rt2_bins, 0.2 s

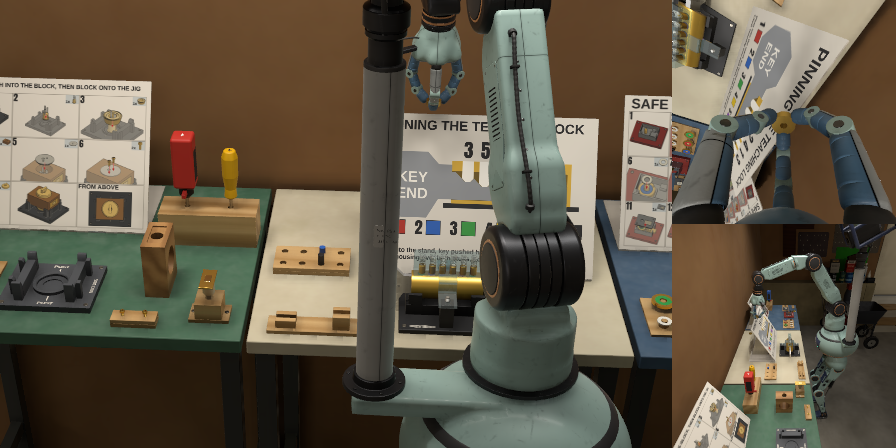R 556 128 310, 10 0 -99, 99 0 10, 21, tips 0 -18 145, 15 9 146, -17 9 146. Base. Camera -1268 193 1163, 85 5 -53, 7 -100 1

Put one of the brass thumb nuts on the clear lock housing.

0 96 124 124 126 132 129 244 128 128 128 128 128 128 128 128 128 128 128 128
